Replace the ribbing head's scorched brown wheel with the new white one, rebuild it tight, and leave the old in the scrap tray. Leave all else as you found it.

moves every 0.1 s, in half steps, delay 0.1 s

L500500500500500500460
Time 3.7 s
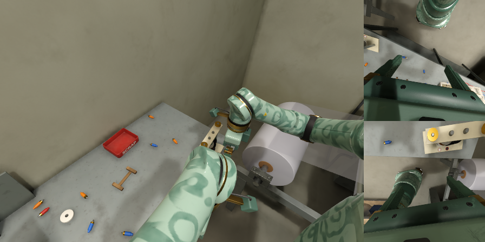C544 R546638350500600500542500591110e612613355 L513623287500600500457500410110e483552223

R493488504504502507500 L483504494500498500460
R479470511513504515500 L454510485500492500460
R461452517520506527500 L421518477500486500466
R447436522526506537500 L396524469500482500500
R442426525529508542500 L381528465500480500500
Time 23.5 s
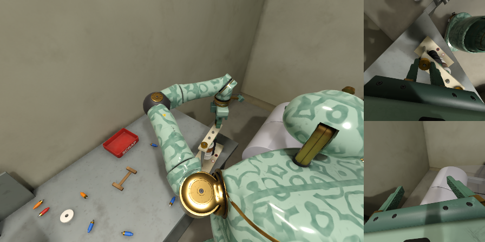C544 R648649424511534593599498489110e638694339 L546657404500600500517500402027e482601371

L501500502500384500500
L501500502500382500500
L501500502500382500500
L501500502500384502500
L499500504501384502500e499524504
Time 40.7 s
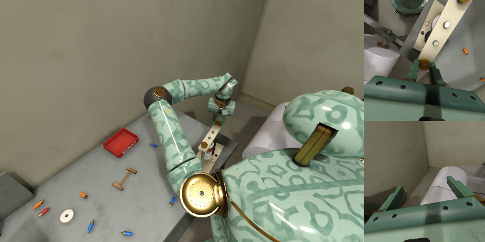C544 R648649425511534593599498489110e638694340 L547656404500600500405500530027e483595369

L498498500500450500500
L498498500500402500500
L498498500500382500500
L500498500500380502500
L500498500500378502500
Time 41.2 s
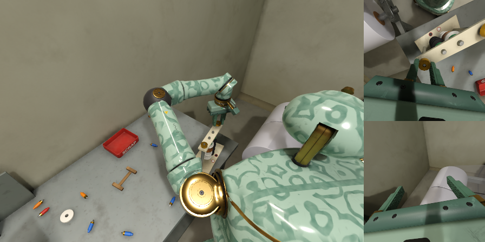C544 R648649425511534593599498489110e638694340 L547656404500600500411500454027e483596370

L500500500500380502500
L500500500500382502500
L500500500500382502500
L500500500500380500500
L500500500500380500500
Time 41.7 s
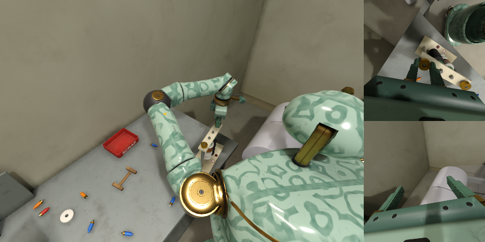C544 R648649425511534593599498489110e638694340 L546656404500600500500500400027e482599370

L500500500500382502500
L500500502500382502500
L501500502500380502500e501524506
L500500502502380500500
L500500502502382500500
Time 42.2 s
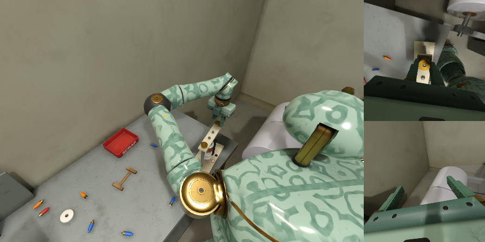C544 R648649424511534593599498489110e638694340 L547656403500600500589500454027e482604371

L500500502501380502500
L500500502501380502500
L500500502501382502500
L500500502500382502500
L498500501500380502500
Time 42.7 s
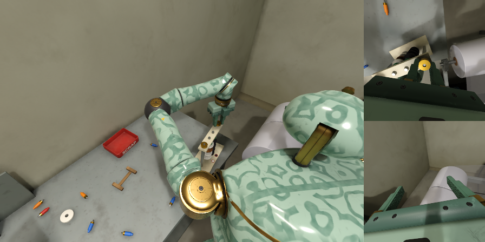C544 R648649424511534593599498489110e638694340 L547656404500600500582500557027e481609372

L498498501500380502500
L498494501500380502500
L498492500500382502500e509526506
L498492500500390502500
L498496500500428502500
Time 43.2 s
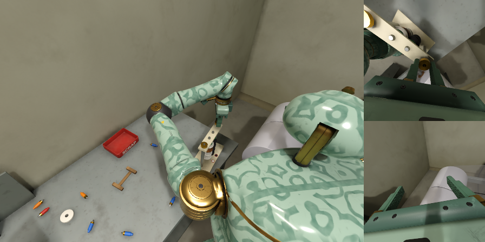C544 R648649425511534593599498489110e638694340 L547654404500600500489500599027e482615373

hold
hold
hold
L498482500
L498468500
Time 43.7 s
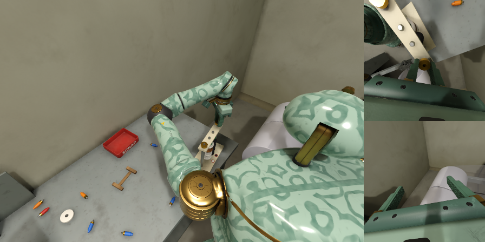C544 R648649425511534593599498489110e638694340 L547653404500600500477500597027e483615374

L499472498
hold
hold
hold
L495498511500524500500
L489500522500552498500
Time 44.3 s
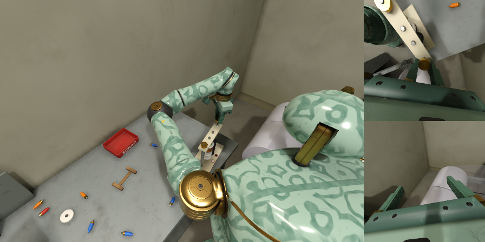C544 R648649425511534593599498489110e638694340 L546650404500600500479500598027e483612373

L482500533500578498500
L478500542500596498500
L477500546500606500500
L477506546502608500500
L477522544502606499500
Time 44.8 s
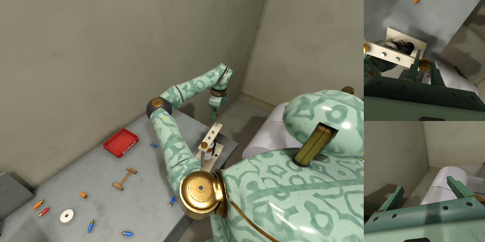C544 R648649425511534593599498489110e638694340 L541651414500600499557501582027e484606373

L478544540500598498500
L482574533500578500500
L489600522502554500500
L493616511502530500500
L498620501502512500500
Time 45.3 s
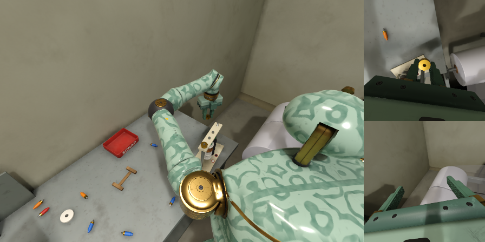C544 R648649425511534593599498489110e638694340 L537666423499600499596501529027e484612374

L500616498
L501602496
L501578496
L500552498
L500532498
